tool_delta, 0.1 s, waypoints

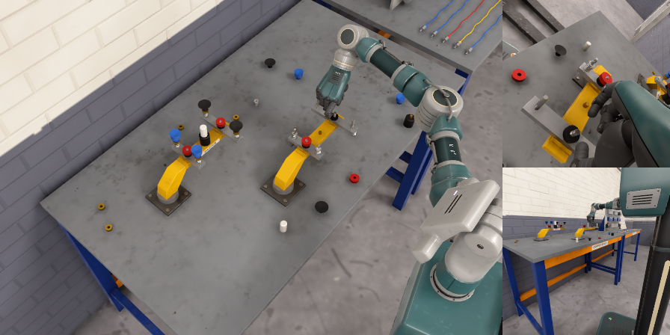R 230 1153 1025, 0 100 -2, -53 -1 -85, 22, tips 16 21 106, 17 72 108, 7 44 68, -10 42 60, -22 41 54. Base. Camera 2155, -1 82 58, 100 2 0

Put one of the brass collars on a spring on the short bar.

R486534450500500499501t500500500i500500500m499500505r500497504l501498504 B501500500
